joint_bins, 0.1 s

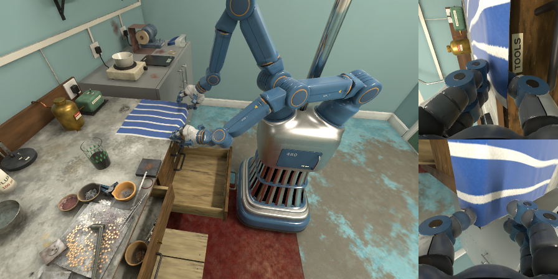R joints 62 6 -36 143 -16 -30 12, -18 -588 780, -1 -65 -76, 0 -76 65, 36, tips 0 -27 116, 15 32 118, -15 32 118. L joints -67 98 -14 45 -66 -42 56, 236 -574 772, -21 -94 -28, 6 27 -96, 3, tips 0 18 116, 15 -8 119, -15 -8 119. Torso joints 15. Camera 831 -347 1342, -72 -10 -69, -14 99 1

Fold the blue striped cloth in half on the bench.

128 128 128 128 128 128 128 58 128 129 128 128 127 128 128 127 128 128 128 128 128 128 128 128 0 128 128 128 128 129 128 128 129 128 128
